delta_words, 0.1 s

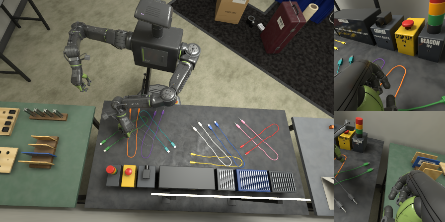R -419 1029 588, 36 92 -12, -28 -1 -96, 4, tips 17 33 106, 18 61 108, 6 44 74, -10 40 66, -21 39 59. L -209 1167 338, -26 92 -28, -75 0 67, 4, tips 18 -33 107, 18 -61 108, 6 -44 74, -10 -40 66, -21 -39 59. Base. Camera 1258, 5 92 40, 100 -6 0

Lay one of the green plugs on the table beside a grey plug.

R right 1 near 1 tipaway 0t500500500i500500500m500500500r500500500l500500500 L right 1 near 1 tipaway 0 close 1t500500500i500500500m500500500r500500499l500500500 B503461480
